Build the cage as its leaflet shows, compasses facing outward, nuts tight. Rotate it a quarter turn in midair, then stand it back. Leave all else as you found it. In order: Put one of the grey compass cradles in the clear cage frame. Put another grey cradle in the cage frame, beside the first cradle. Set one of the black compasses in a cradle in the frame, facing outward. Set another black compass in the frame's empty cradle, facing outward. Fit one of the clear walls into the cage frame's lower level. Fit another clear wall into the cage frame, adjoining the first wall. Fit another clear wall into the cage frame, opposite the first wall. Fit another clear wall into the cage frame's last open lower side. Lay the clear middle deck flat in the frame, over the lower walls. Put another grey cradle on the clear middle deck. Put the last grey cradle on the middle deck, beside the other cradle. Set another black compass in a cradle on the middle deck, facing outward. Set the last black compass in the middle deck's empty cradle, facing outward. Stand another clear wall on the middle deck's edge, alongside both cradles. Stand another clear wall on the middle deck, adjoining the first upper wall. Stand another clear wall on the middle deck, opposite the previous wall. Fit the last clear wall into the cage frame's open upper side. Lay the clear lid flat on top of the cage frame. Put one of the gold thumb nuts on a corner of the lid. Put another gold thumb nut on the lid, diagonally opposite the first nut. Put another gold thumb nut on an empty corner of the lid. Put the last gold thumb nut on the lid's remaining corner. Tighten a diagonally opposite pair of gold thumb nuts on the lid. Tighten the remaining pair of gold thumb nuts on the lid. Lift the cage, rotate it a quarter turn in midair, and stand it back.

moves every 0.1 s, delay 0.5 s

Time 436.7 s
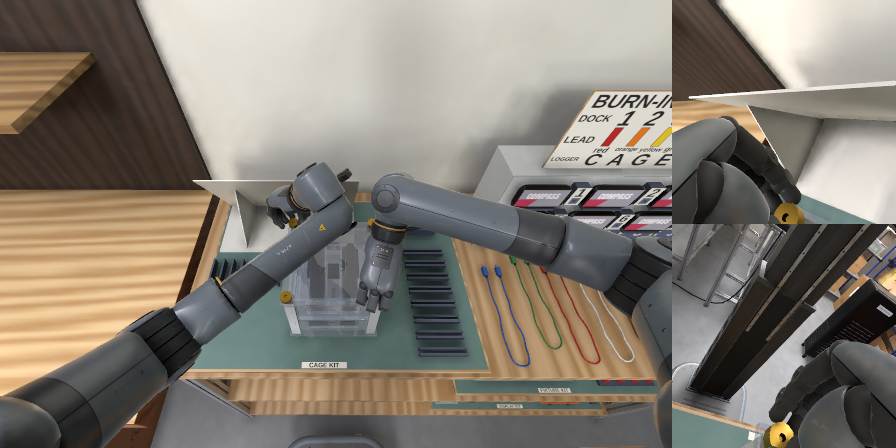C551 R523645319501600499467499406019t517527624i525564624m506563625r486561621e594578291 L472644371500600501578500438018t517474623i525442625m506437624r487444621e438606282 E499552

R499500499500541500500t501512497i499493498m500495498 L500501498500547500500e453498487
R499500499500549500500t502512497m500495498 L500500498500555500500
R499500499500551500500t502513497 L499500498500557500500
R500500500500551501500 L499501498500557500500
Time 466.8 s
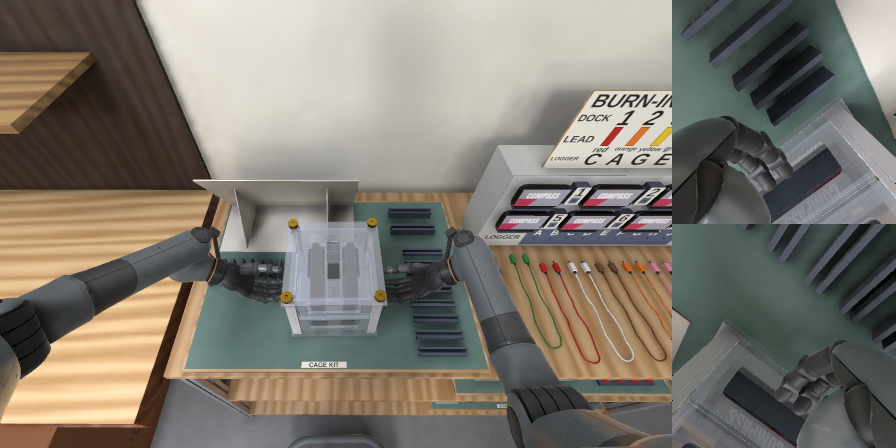C551 R532674346400501500501600500061t517508623i527586625m506585624r484586621e569616260 L462673348600500501500400500061t516492623i527415625m506414624r484414621e398589279 E499552

R489499500t501512500i500494500m500497500 L511500500t501489500i500505500m500503500
Rt500502500i500498500m500499500 L505500500t500499500i500501500m500501500
R498500499t500508499i500494500m500496500 Lt501493500i500505500m500504500
R500500500t499496500i500501500m500499500 Lt500504500i500500499m500501500
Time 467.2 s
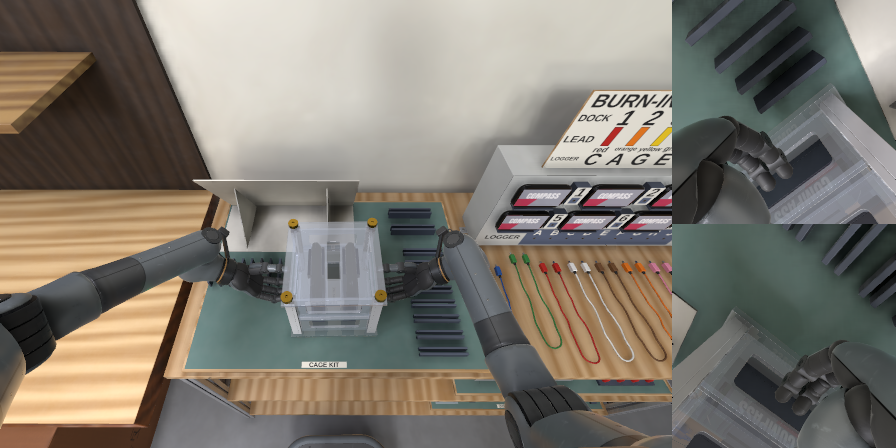C551 R526674346400501500501600500061t517508623i527585625m506585624r484585621e568616260 L469673348600500501500400499060t516491623i527415625m506414624r484415621e400589281 E499552

Rt500501500i500498500m500498500r500497500 Lt500499500i500502500m500502500r500503500
Rt500503500i500495500m500495500r500495500 Lt500497500i500505500m500505500r500505500
R500500500t500504500i500495500r500495500 Lt500496500i500505500r500505500
Rt500504500i500495500m500495500r500495500 Lt500496500i500505500m500505500r500505500
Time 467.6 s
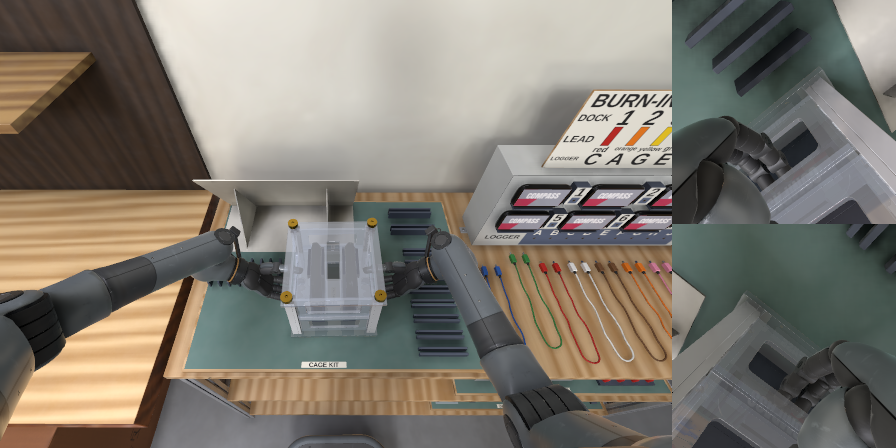C551 R520673346400501500501600500049t517516624i527581625m506583624r484582621e568616259 L474673348600500501500400499050t517485624i527418625m506417625r484417621e401589282 E499552

Rt500503500i500495500m500496500r500495500 Lt500497500i500505500m500505500r500505500
Rt500503500i500495500m500496500r500495500 Lt500497500i500505500m500505500r500505500
Rt500498500i500500499m500496500r500495500 Lt500502500i500499500m500505500r500499500
Ri500501500m500496500r500495500 Li500499500m500505500r500499500
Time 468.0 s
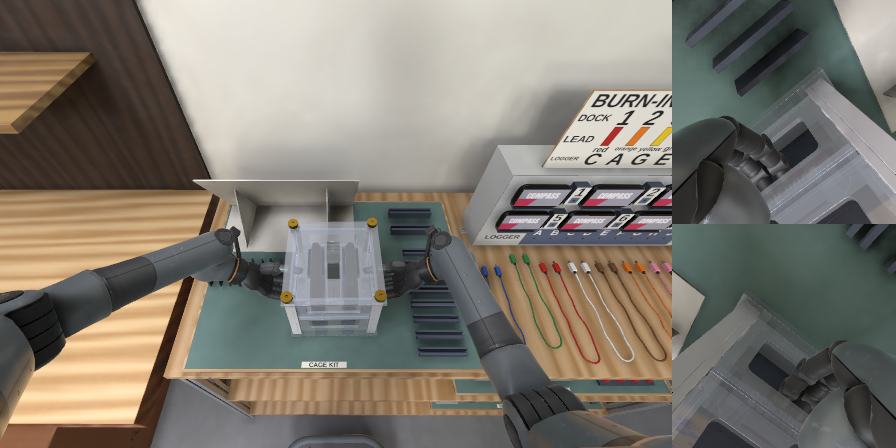C551 R520674346400501500501600500043t517518623i526576625m506578624r485579621e568616259 L474673348600500501500400499044t517483624i526423625m506422625r485421621e401589282 E499552

Rm500496500r500501500 Lt500499500i500501500m500500499r500501500
Rm500496500r500501500 Lt500490499i499506499m500502499
Rm500496500 Lt501477495i499513497m500505498r500503499
Rm500499500 Lt503467490i498519495m500510497r500505499
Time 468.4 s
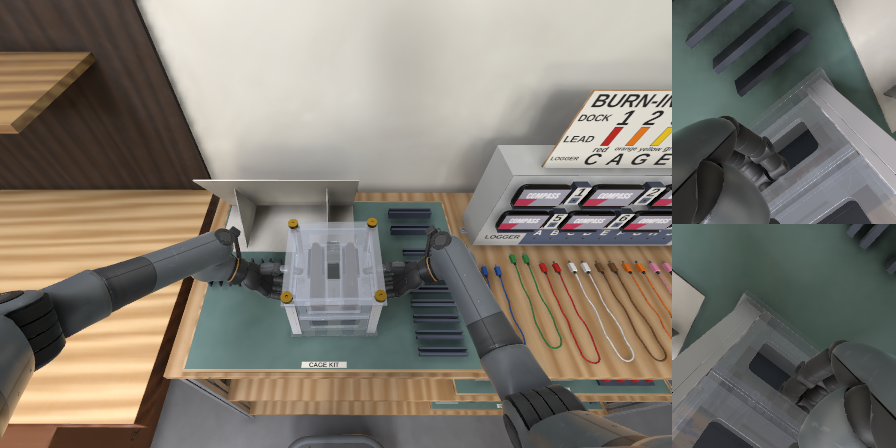C551 R520674346400501500501600500037t517519624i526572625m506573624r485573621e568616259 L474673348600500501500400499038t517482624i526427625m506428625r485425621e401589282 E499552

Rt501509499i500494499m500499499r500498499 Lt504467489i498520495m500510497r500506499
Rt502522495i499488497m500495498r500496499 Lt504468489i498520495m500509498r500506499
Rt503533490i499482495m500491497r500495499 Li498520494r500506499
Rt503533489i498481495m500491497r500495499
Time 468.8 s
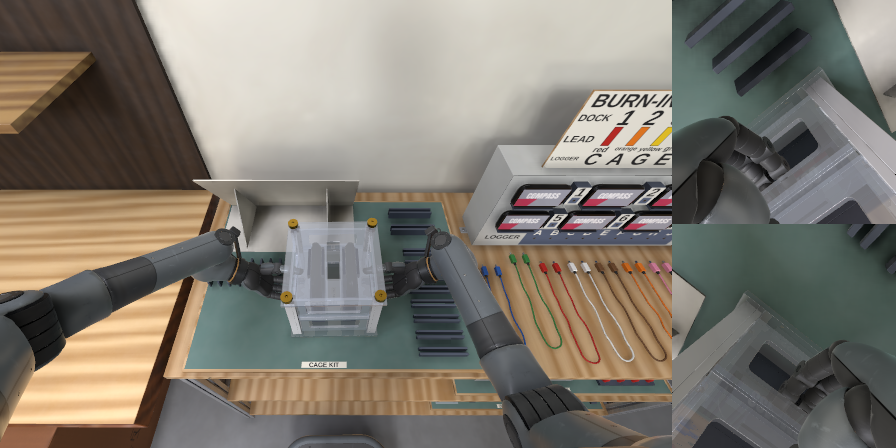C551 R520674346400501500501600500037t517518623i526574625m506568624r485573621e568616259 L474673348600500501500400499035t517480624i526428625m506429624r485424621e401589282 E499552

Rt503532489i498480494m500492497r500494499 Lt504469489
Ri498481495m500493498 Lr500505499
Lm500505498
Rr500495499 Lr500505499
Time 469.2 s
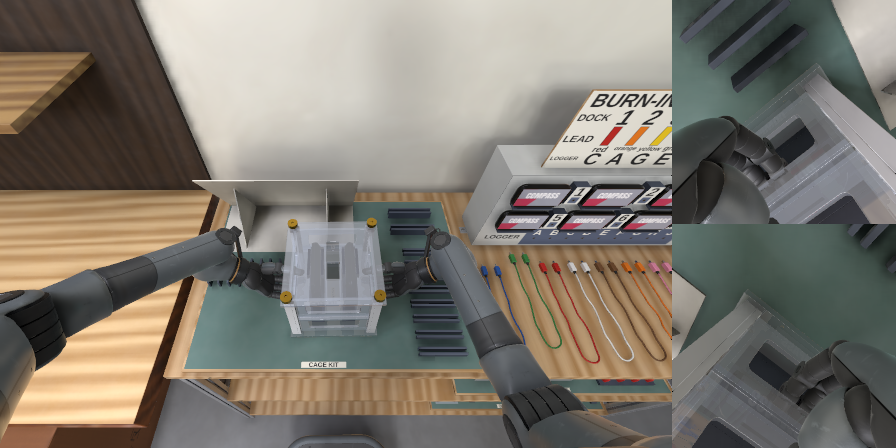C551 R519673346400500500500600500029t517523623i526571624m506566624r485572621e567616260 L475673348600499501499400499026t517475622i526430624m506435623r485427621e401589282 E499552

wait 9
Li499519495
hold
Rr500495499
hold
hold
hold
Rt504531489
hold
hold
hold
hold
hold
Lm500504499
hold
Rm500494499
hold
Rm500494498
hold
hold
hold
Rt504532489
hold
hold
hold
R503499500 L496500500
R503491499 L496491500
R503479499500501499500t504531489r500494499 L496480500
R503466499500502499500i498479494m500492497r500493498 L496466502501501500500m500507497r500505499
R504455497502502500500i498478494r500494499 L496455502502502500500t503473490m500509497r500505499
R504454494506502500500 L497454499506502500500i498523494
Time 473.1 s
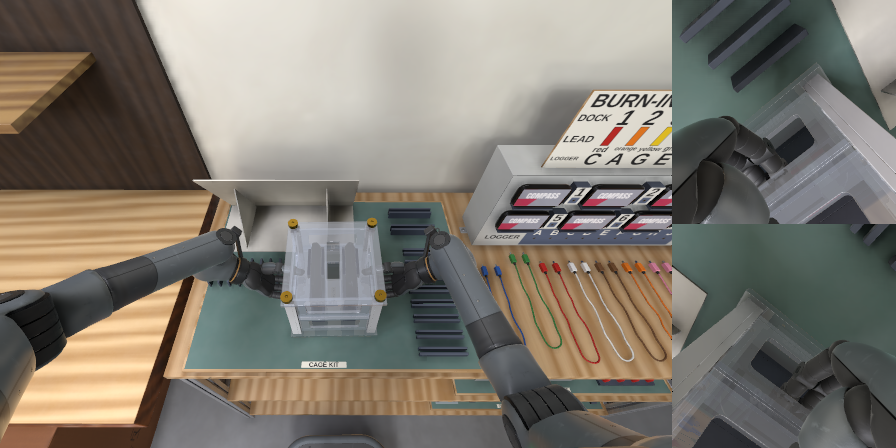C551 R519673346400500500500600500025t517525623i526569624m506564623r485570621e567617260 L475673348600499501499400499026t517475623i526431624m506435623r485428620e402589282 E499552

R504458494510502499500r500495499 L497458499510502500500e482476496
R504469496514502499500 L497469501514502500500
R504481498517501499500 L497480502517502499500r500505499
R504487499518501499500 L497488501518502499500
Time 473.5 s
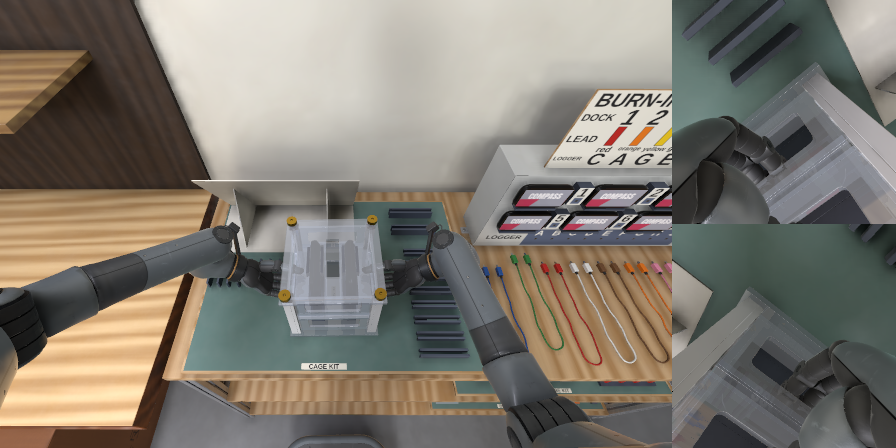C551 R519667344400501501501600499025t517528622i526573624m506567624r485573621e568617253 L475667346600500500500400500025t517471622i526426624m506432624r485425621e397585279 E499552

R504487498518501499500 L496488502519501499500
R504487496518501499500r500494499 L496487500519501499500r500505499
R504488495519502499500 L497487499519501500500
R504488496519502499500 L497487500519501500500
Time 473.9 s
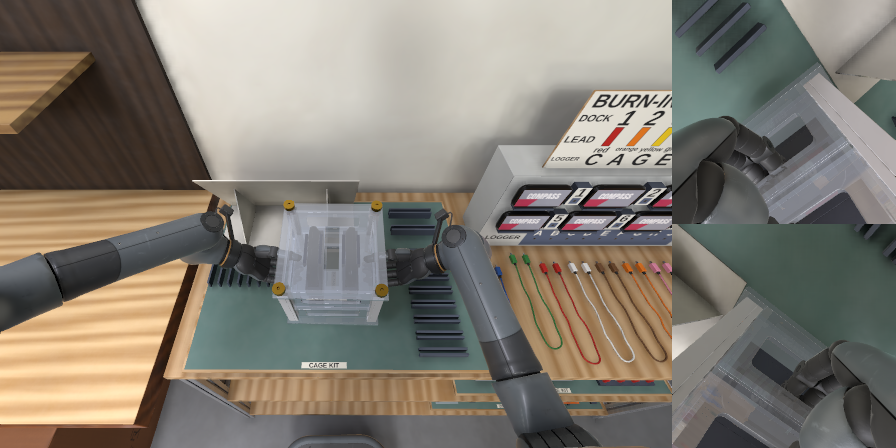C551 R519653344400501504502599512025t516528622i526572624m506567624r485574621e569619247 L475653348600500497499401487025t516470622i526426624m506431624r485423621e390578279 E499552

R504488497518501499500t506528490r500494499e508499486 L496488500518501499500
R504488497518501498500e514497487 L497488501518501499500r500505499
R505488497518502498500e509498487 L497488501519501499500
R505489497518502499500 L497488500519500499500
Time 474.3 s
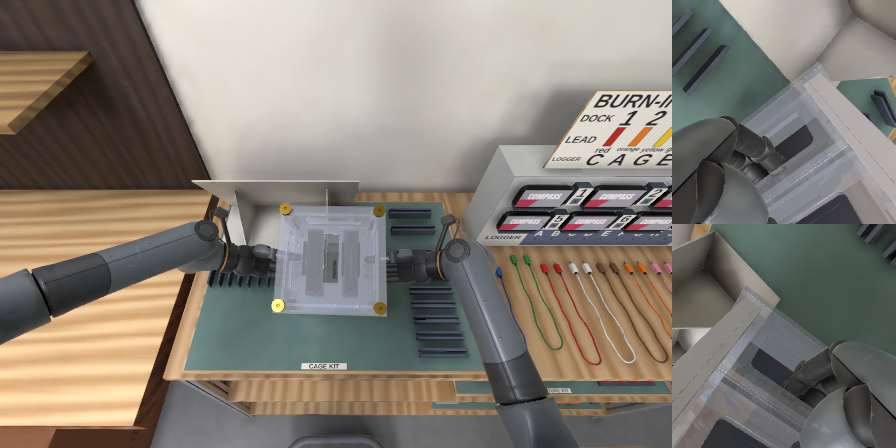C551 R519651343400501506503593537025t515528622i526572624m506568624r485575621e568620238 L475651347600499495497407462025t515470622i526427624m506431624r485422621e388580273 E499552

R504490496519501499500r500494499 L497489498519500499500
R504490496519501498500 L497489498519500499500
R504490497519501498500 L496491499519500499500
R504491498519501498500 L496492499519500499500
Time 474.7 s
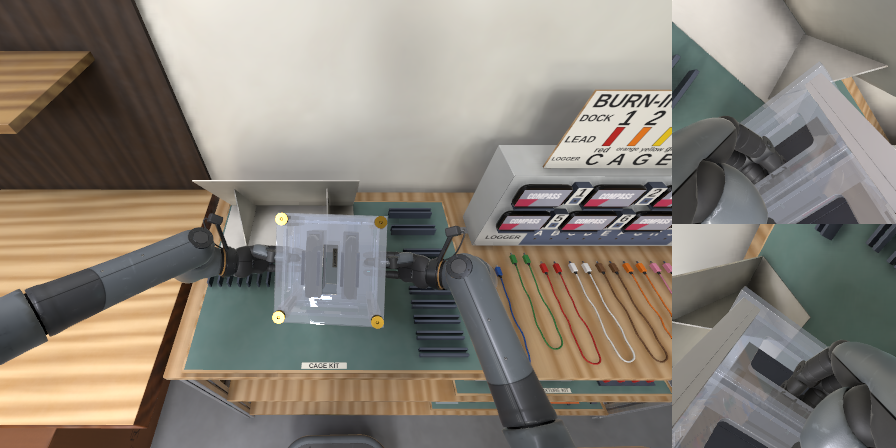C551 R518649343400501507505580560025t514528622i526572624m506568624r485576621e570619232 L475649348600499493495420440025t513470621i526427624m506431624r485421621e388584267 E499552

R504492498518500498500 L497492499519499499500
R505492498518500498500m500489497e505498498 L497491499519499499500e512517486
R504491497519501498500t508529489e509498499 L497491499519500499500
R504492497519501498500e504499500 L497491499519500499500
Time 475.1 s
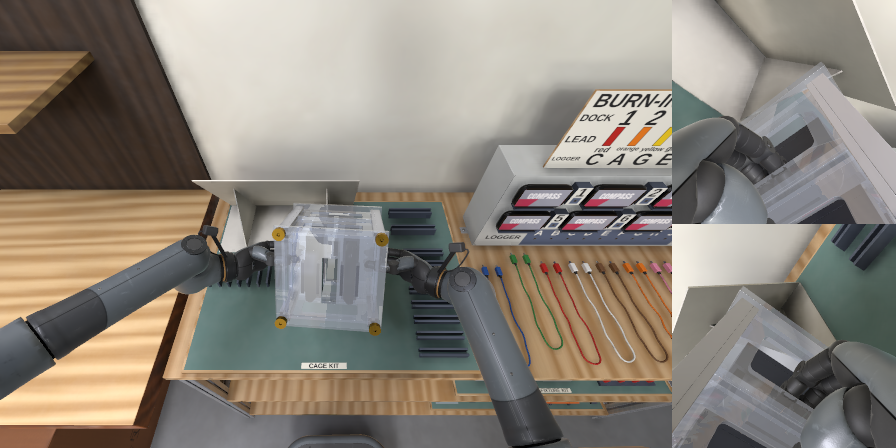C551 R518647342400500508507562578025t513528622i526571624m506568624r485576621e569619227 L475647347600500492493439421025t513471621i526428624m506431624r485421621e389592260 E499552

R504492497519501499500t508529489e501500501 L496492498518499499500
R504491497518500499500e502500503 L496491498518499499500
R504491497517500498500e503499504 L496491498518500499500
R505492498514501499500e502499504 L496491499515500499500
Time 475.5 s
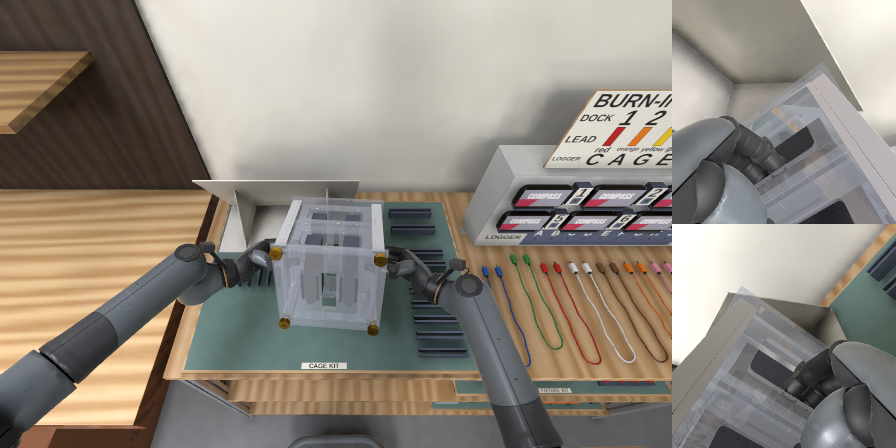C551 R518647341400500508507539592025t512527622i526571624m506567624r485576621e568619226 L475647347600500492493462408025t512471622i526428624m506431624r485421621e395601252 E499552

R505492498511501499500m500491497e502500503 L496492499511500499500
Re503500502
R504491498503500500500 L496491499
R504491498r500495499 L496491499502499500500
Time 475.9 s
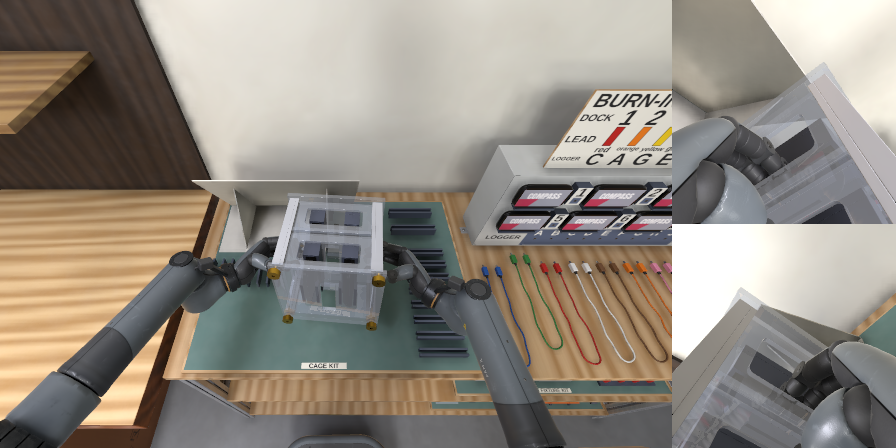C551 R518647341400500508508514599025t511526622i526570624m506566624r485575621e569619226 L475647346600501492492486401024t512472622i526430624m506432624r485421621e403609247 E499552

Rr500495499 L496491499
hold
hold
hold
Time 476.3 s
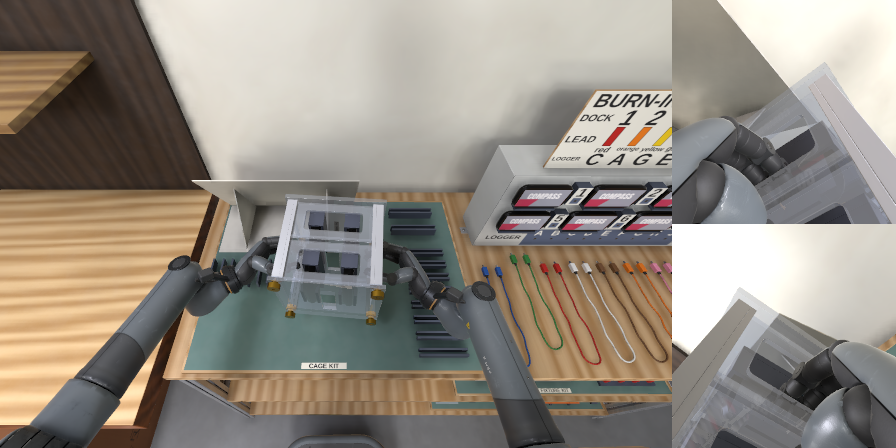C551 R518647340400500509509500600025t511526622i526568623m506566624r485575621e569619227 L475648346600501492492500400024t511473622i526431624m506433624r485422621e409612246 E499552

hold
hold
hold
R504492498497501500500 L496491500497500501500
R504492499492501500500 L496491500493500501500
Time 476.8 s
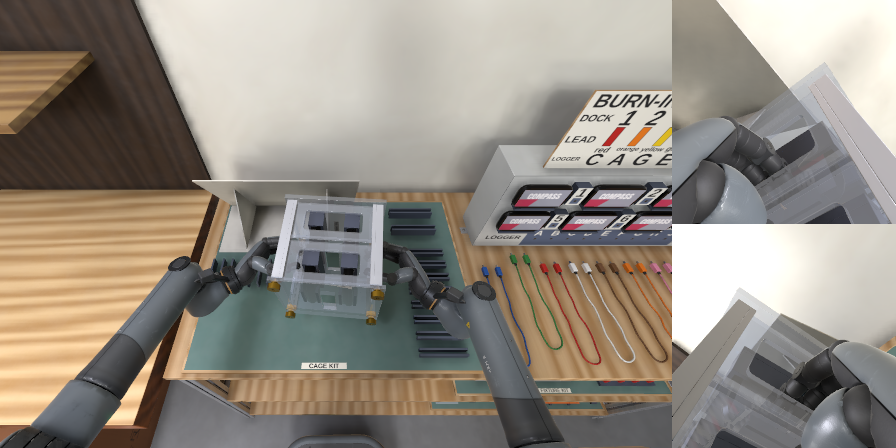C551 R518647340400500508508499600025t511526622i526568623m506565624r485574621e569619228 L475648346600500492492500400024t511473622i526431624m506433624r485422621e409612246 E499552

R505491499488501501500t509531489 L496490500489500501500
R505491499485501502500 L497490500485500501500
R505491500483500501500 L497490501483500502500t508471489
R504491500483500501500 L496491501483500502500
R504491501483501501500 L496491501483499502500
R504492500483501501500 L496492501483499502500
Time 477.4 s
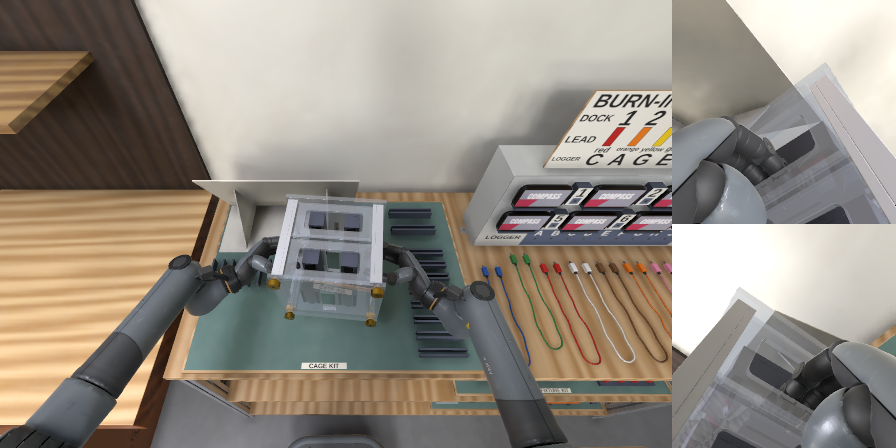C551 R518648341400500508508506599025t511525622i525568623m506565624r485574621e571619227 L475648346600501492492494400024t511473622i526431624m506433624r485422621e407611247 E499552

R505492500483501501500 L497491501483500502500
R505492500483501501500 L497491501483500502500t509472490e481471522
R505492501483501501500 L496492501483500502500e483470523
R505492501483500501500 L496492501483500502500
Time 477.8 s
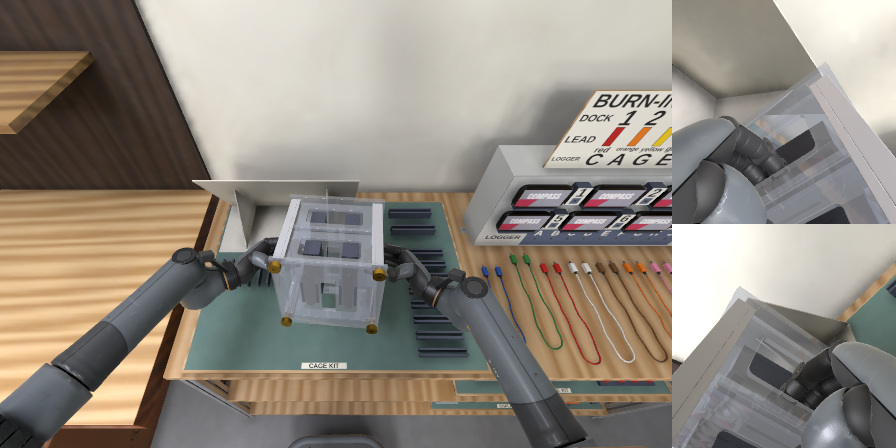C551 R518647341400500508507531595025t511526622i525568623m506565624r485574621e580616228 L475648347600500491492469405024t511472622i526431624m506433624r485422621e398604250 E499552

R504493501482500501500 L496493501483499502500
R504494501482500500500 L496494500483499502500
R504496501482500500500 L496495500483499502500
R505496502483499501500r500495499e509494517 L496496500483499502500
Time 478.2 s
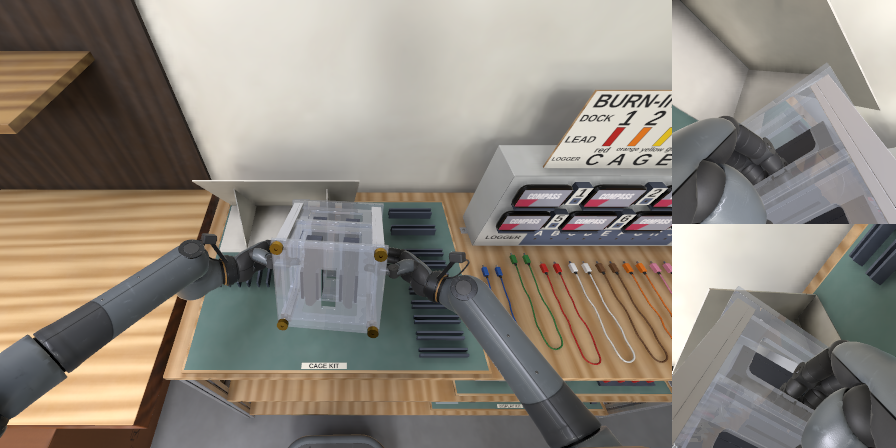C551 R518648341400500508507556582024t510526622i526568623m506566624r485575621e586613230 L475648347600500492493444417024t511472621i526430624m506432624r485421620e391595257 E499552

R505496501483499500500 L496497500483499502500
R505496502483499500500 L496497500483499502500
R505497501482499500500 L496496500482499502500
R504497501482499500500 L496496500482499502500
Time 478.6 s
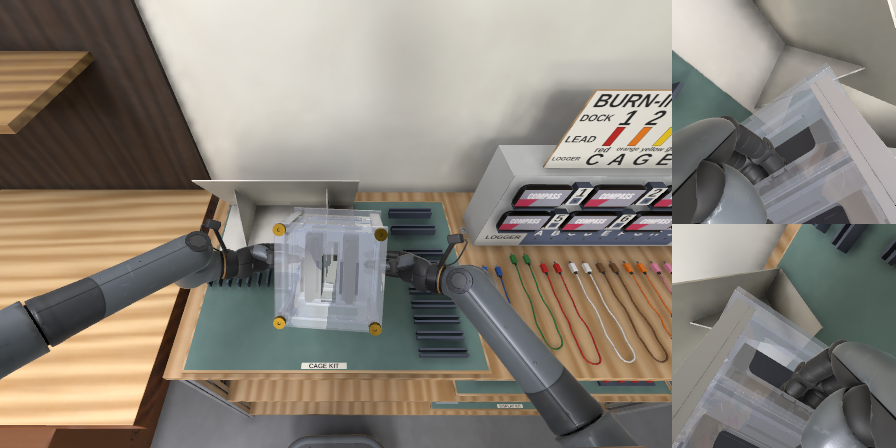C551 R518649342400500508505577564024t511527622i526569623m506566624r485575621e589612234 L475648348600499493495424435024t511472622i526430624m506432624r485421620e388586266 E499552

R504498501482499500500 L496497500483499502500r500505500
R504498501482499500500 L496498499483499501500e504490514
R505502501483499500500 L496500499482499501500
R505507501484498500500 L496505499483498501500
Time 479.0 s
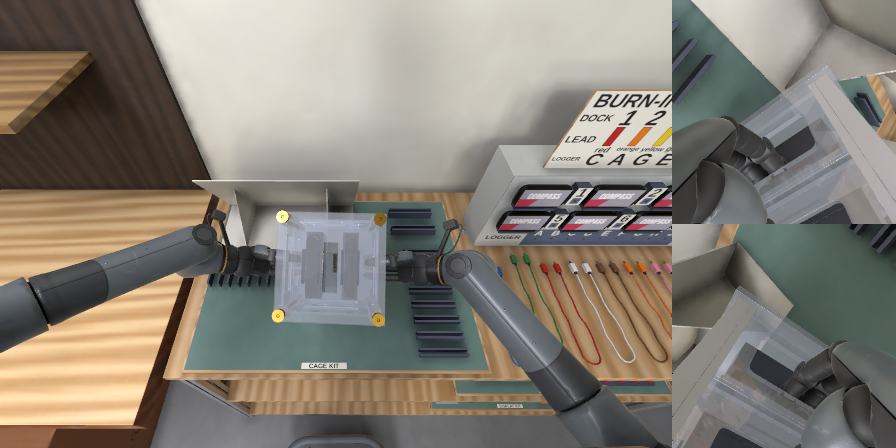C551 R518651343400500506503591541024t511527622i526570624m506567624r485576621e591611242 L475650348600499494497409458024t512471622i526429624m506431624r485421621e388581272 E499552

R505517502488498500500 L496516498489498501500
R504525502493498500500 L496525498494498501500
R504526500497498499500 L496526498497498501500
R504521501500498499500 L496521498500498501500
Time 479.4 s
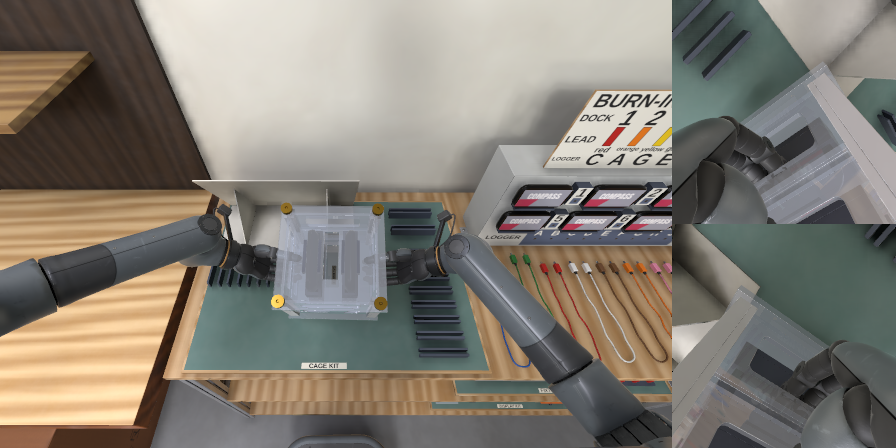C551 R519653343400501505501599514024t512528622i526571624m506568624r485576621e591610250 L475652347600499496498401484024t513470621i526428624m506431624r485421621e390578278 E499552

R504514500501499499500 L496514498
R504507499502500499500 L496507499502499500500
R504504498502500499500t506527490 L496504499
R503504498502500499500 L495505498502500501500r500505499
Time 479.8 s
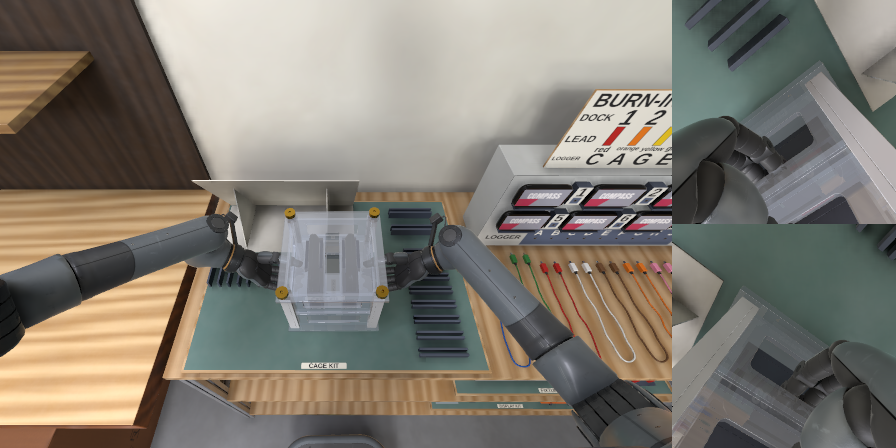C551 R519663344400500502500600496024t514529622i526572624m506568624r485576621e587609258 L475662347600499499499400503024t515470622i526427624m506431624r485421621e395582281 E499552

Ri498479495 L495504498
R504502499t504529489m500492497r500497500 Li498520495m500507498r500504500
Rr500497500 Lm500506498
R504502499t503529489
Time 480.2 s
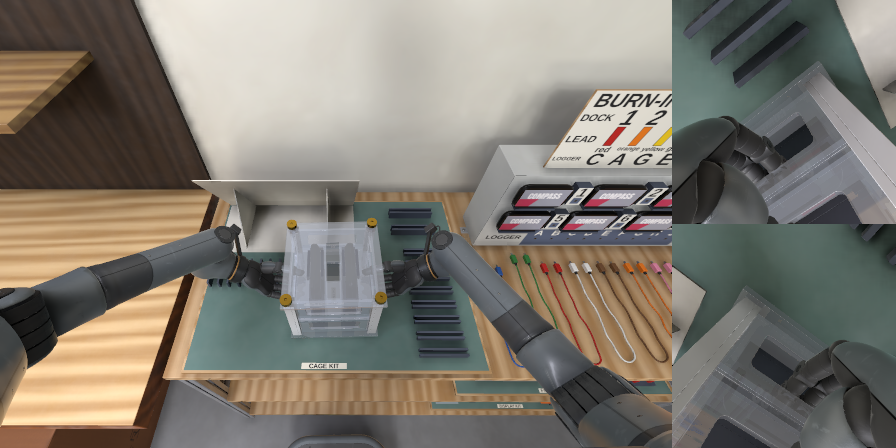C551 R519672345400500500500600496024t515529622i526572624m506568624r485575621e583610261 L475671347600499501499400503024t516470622i526427624m506431624r485422621e400588280 E499552

Rm500493498r500497499 Lt503471489r500503500
Ri499481495r500497499 Lm500505499
Rt502521493i499487497m500495499r500498500 Lt502479493i499513497m500503499r500502500
Rt501506499i500496500m500499500r500499500 Lt500494499i500504500m500501500r500501500
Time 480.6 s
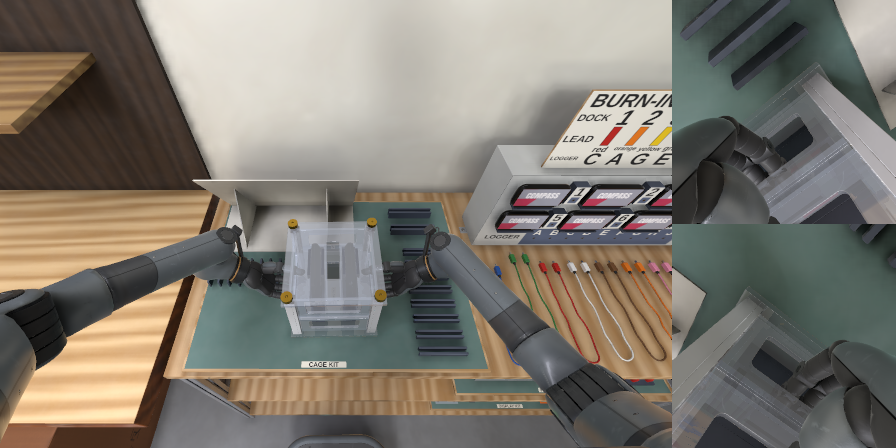C551 R519673346400500500500600498024t516528622i526571624m506565624r485573621e582611264 L475672348600500501500400501024t517472622i526430624m506434623r485426620e402589282 E499552

Rt500499500i500501500m500501500r500501500 Lt500501500i500499500m500499500r500499500
Ri500501500m500501500r500502500 Li500499500r500498500
Rt500500499i500501500m500502500r500503500 Lt500500499i500499500m500498500r500497500
Rt500500499i500502500m500503500r500503500 Lt500500499i500498500m500497500r500497500
Rt500495500i501506500m500509500r499506500 Lt500505500i501494500m500491500r499494500
Rt501487501i501514500m500514500r499511500 Lt500513501i501486500m500484500r499489500
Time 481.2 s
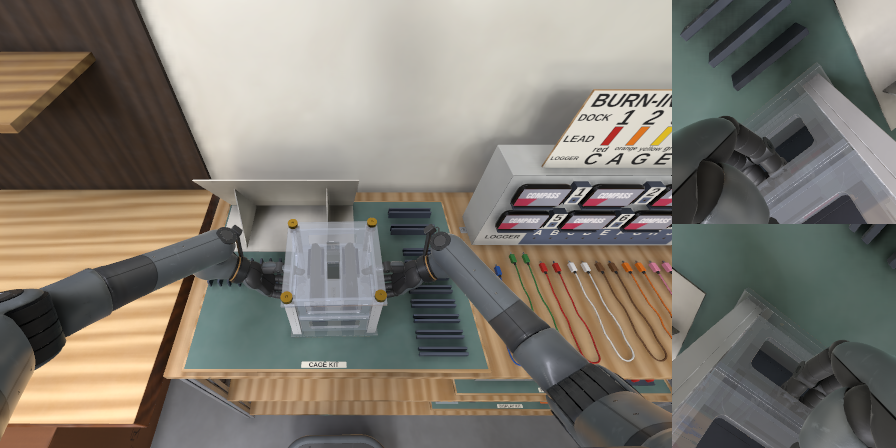C551 R519673346400500500500600498026t516526622i526571624m506565624r485572621e582610263 L475672348600500501500400501026t517474622i526429624m506434623r485426621e401589282 E499552

Rt501482501i501514500m500517500r499511500 Lt500518501i501485500m500480500r499489500
Rt501488501i501508500m500511500r499506500 Lt500512500i501493500m500489500r499494500
Rt500496500i500501500m500505500 Lt500504500i500500501m500498500r500500499
Rt500501500i500498500 Lt500499500i500502500r500502500
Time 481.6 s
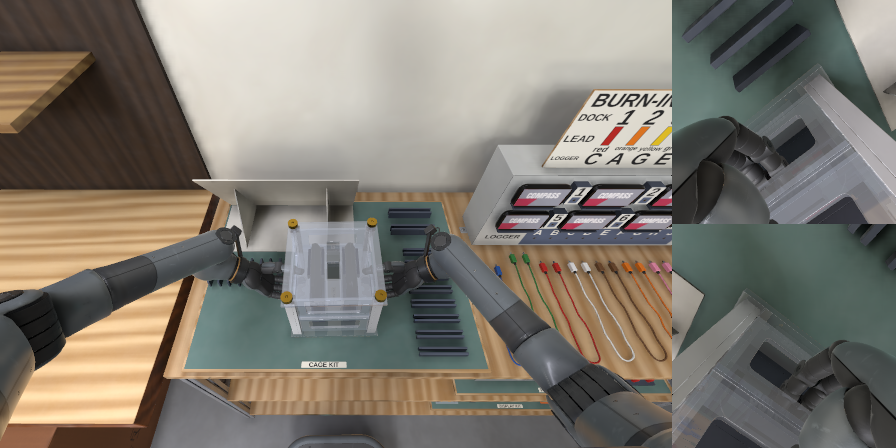C551 R519673346400500500500600498031t516523622i526573624m506568624r485575621e582610263 L475672348600500501500400501032t517477622i526427624m506431624r485423621e401589282 E499552

hold
hold
hold
hold
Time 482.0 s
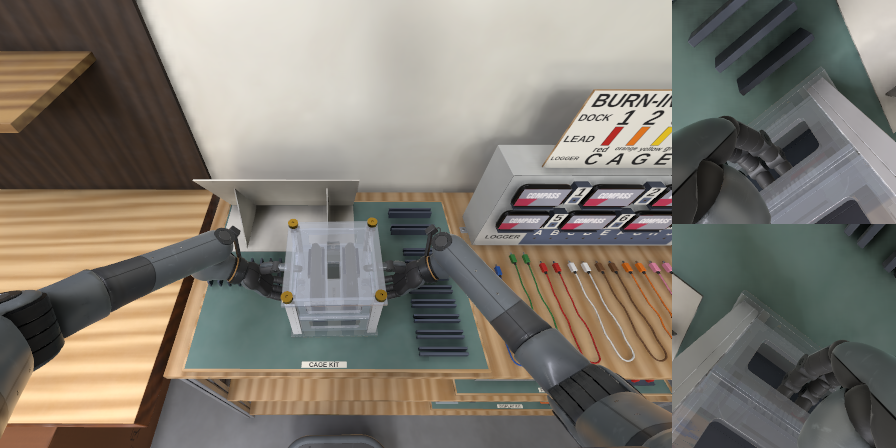C551 R520673346400501500501600498064t517506623i527588624m506585624r484586621e582610263 L474673348600500501500400501065t517494623i527412624m506412624r484412621e401589282 E499552

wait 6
R502500500 L498500500
R510500500 L489500500
R520500500501500500500 L479500500501500500500
R528498499 L472498500
R532494499501500500500 L468493500501499500500e488492495
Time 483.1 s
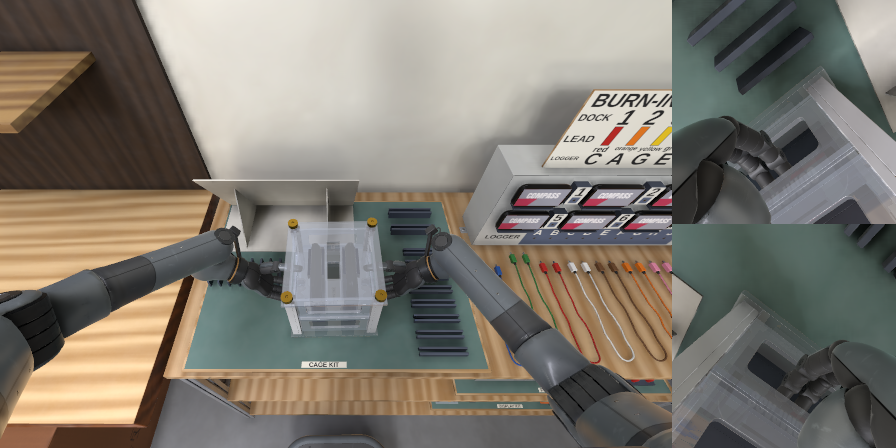C551 R520673346400501500501600498062t517507623i527586624m506586624r484586621e582610263 L474673348600500501500400501062t517493623i527414624m506414624r484414621e401589282 E499552

R532486499 L468484500
R530479499501500500500 L469478500
R523480499 L476480499
R516485500 L484485499
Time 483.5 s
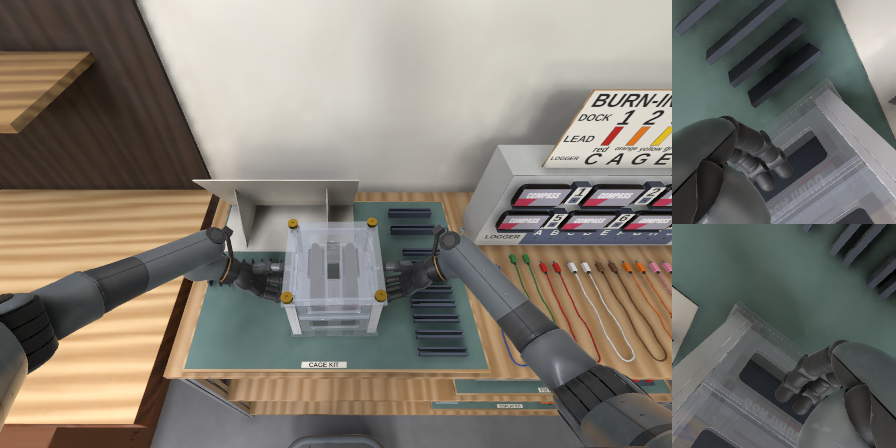C551 R526673346400501500501600499062t517507623i527586624m506586624r484586621e584610263 L468673348600500501500400500062t517493623i527414624m506414624r484414621e400589281 E499552

R509493500 L492493500
L497498501
hold
hold
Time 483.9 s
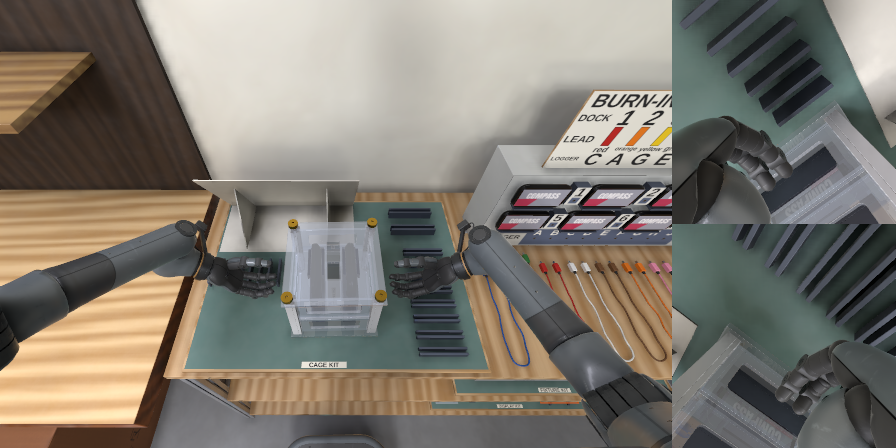C551 R539667346400501500501600500062t517507623i527586624m506586624r484586621e590607260 L455666348600500502500400499062t517493623i527414624m506414624r484414621e393584278 E499552

hold
hold
hold
hold
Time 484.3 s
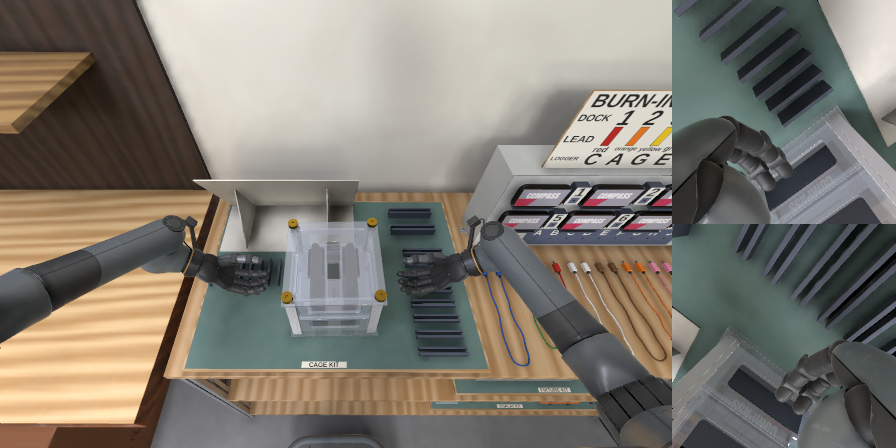C551 R542664345400501500501600500062t517507623i527586624m506586624r484586621e593606259 L452663348600500502500400499062t517493623i527414624m506414624r484414621e390581276 E499552

hold
hold
hold
hold
